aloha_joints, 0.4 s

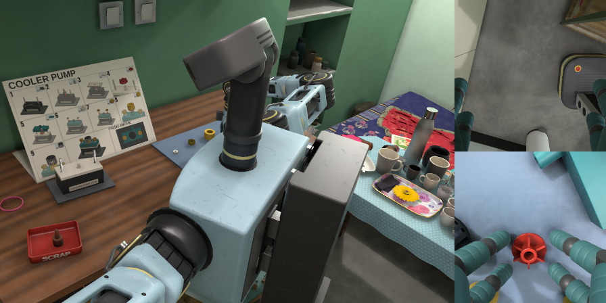R joints 65 104 -85 93 -85 71 46, 315 -595 26, 0 -1 -100, -53 85 -1, 35, tips 18 -26 131, 19 25 131, -19 26 131, -19 -26 131. L joints 30 119 -26 111 -64 88 -83, 337 470 221, 0 0 -100, 0 -100 0, 112, tips 19 66 131, 19 -66 131, -19 -66 131, -19 66 131. Torso joints 636. Base. Camera -160 576 811, 32 -78 -55, -89 -44 11
[0.525, 2.076, -0.456, 1.942, -1.121, 1.528, -1.453, 1.00, 0.019, 0.066, 0.131, 0.019, -0.066, 0.131, -0.019, -0.066, 0.131, -0.019, 0.066, 0.131, 1.141, 1.813, -1.478, 1.626, -1.489, 1.237, 0.812, 0.31, 0.018, -0.026, 0.131, 0.019, 0.025, 0.131, -0.019, 0.026, 0.131, -0.019, -0.026, 0.131, 0.636, 0.000, 0.000, 0.000]

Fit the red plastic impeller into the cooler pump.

[0.525, 2.076, -0.456, 1.942, -1.121, 1.528, -1.453, 1.00, 0.019, 0.066, 0.131, 0.019, -0.066, 0.131, -0.019, -0.066, 0.131, -0.019, 0.066, 0.131, 1.137, 1.811, -1.484, 1.623, -1.489, 1.227, 0.810, 0.30, 0.018, -0.023, 0.131, 0.019, 0.023, 0.131, -0.019, 0.023, 0.131, -0.019, -0.023, 0.131, 0.636, 0.000, 0.000, 0.000]
